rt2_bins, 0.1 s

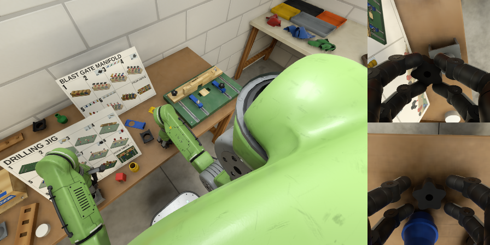R 407 -198 21, 0 0 -100, -5 100 0, 37, tips 18 -27 146, 18 27 146, -18 26 147, -18 -26 146. L 409 190 116, 4 12 -99, -96 29 0, 11, tips 18 12 145, 18 -14 146, -18 -10 145, -18 12 146. Base. Camera 85 -41 817, 40 -31 -86, -61 -79 0

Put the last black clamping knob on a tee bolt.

0 128 128 128 128 128 128 200 128 132 128 128 124 128 128 124 128 128 132 128 128 128 128 128 128 128 255 128 128 128 128 128 128 128 128 128 128 128 128 128 128 128
